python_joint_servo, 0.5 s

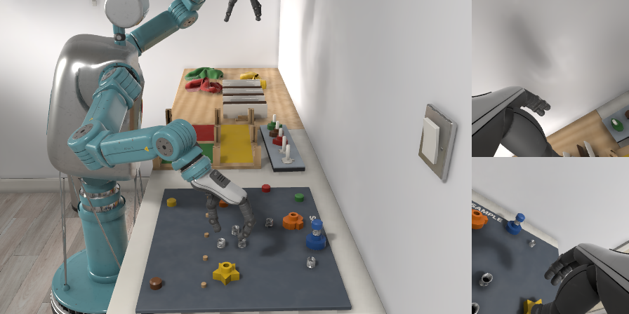R joints 139 113 -97 70 75 -70 -9, 301 -791 108, 3 -1 -100, 81 -59 3, 42, tips 15 18 124, 21 75 126, 4 75 125. L joints 128 12 -55 72 66 -115 51, 561 81 414, 0 0 -100, -100 0 0, 96, tips 15 12 123, 21 -106 124, 4 -106 125. Torso joints 179. Base. Camera 103 -1614 652, 23 88 -41, 97 -25 0
right.servo_j([2.428, 1.979, -1.689, 1.230, 1.304, -1.229, -0.165])
right.gripper.move(0.042)
right.move_thumb(0.015, 0.018, 0.124)
right.move_index(0.021, 0.075, 0.126)
right.move_middle(0.004, 0.075, 0.125)
left.servo_j([2.240, 0.206, -0.962, 1.262, 1.150, -2.012, 0.890])
left.gripper.move(0.096)
left.move_thumb(0.015, 0.012, 0.123)
left.move_index(0.021, -0.106, 0.124)
left.move_middle(0.004, -0.106, 0.125)
torso.move(0.179)
base.move(0.000, 0.000, 0.000)

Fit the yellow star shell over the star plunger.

right.servo_j([2.443, 1.957, -1.771, 1.062, 1.360, -1.126, -0.271])
right.move_index(0.021, 0.076, 0.126)
